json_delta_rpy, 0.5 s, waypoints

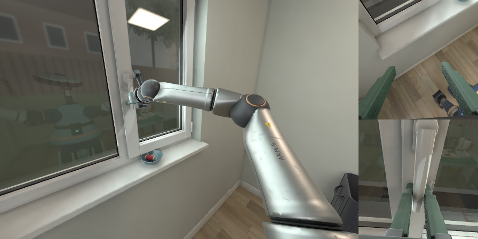R 690 -244 343, 96 0 -27, 0 -100 0, 17. L 366 243 358, 49 -32 -81, -49 -87 5, 80. Camera 112 -60 422, 74 -62 -27, -64 -77 0

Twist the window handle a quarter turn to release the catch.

{"right": {"position": {"x": -0.1, "y": -37.7, "z": 7.4}, "rotation": {"roll": -16.1, "pitch": -0.2, "yaw": 0.1}, "grip": 0.00}, "left": {"position": {"x": 0.2, "y": -0.2, "z": 0.0}}}
